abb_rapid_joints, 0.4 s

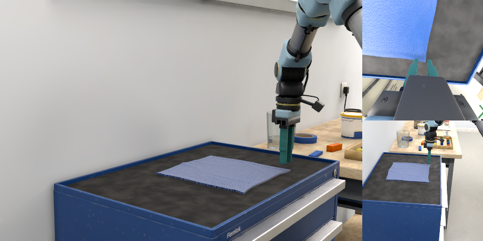R joints 66 32 -23 100 16 50 -51, 226 -660 997, 0 0 -100, -70 -71 0, 23. Torso joints 699. Camera 678 540 1297, -13 -98 -16, -99 13 1
MoveAbsJ [66.2,32.3,-22.8,100.5,15.9,50.2,-51.5], vmax, fine, tool0;
g_MoveTo 23.5;
Set_torso [699.2];

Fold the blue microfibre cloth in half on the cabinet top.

MoveAbsJ [66.4,33.4,-22.1,101.6,16.5,48.1,-51.8], vmax, fine, tool0;
